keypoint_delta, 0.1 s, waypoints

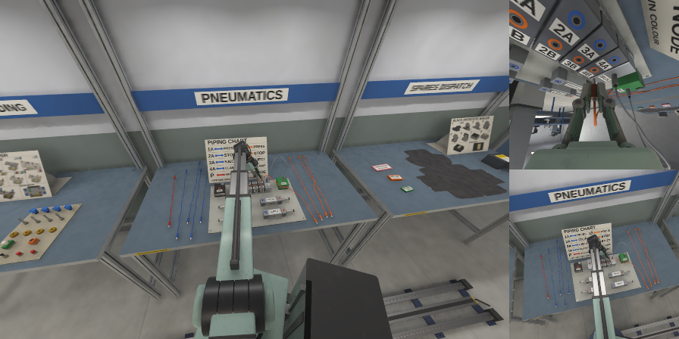R 31 744 791, 50 82 -29, 50 1 87, 10. Base. Camera 852, 0 65 76, 100 0 0

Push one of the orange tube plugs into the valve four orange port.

R500506500504500510494500492 B500500500
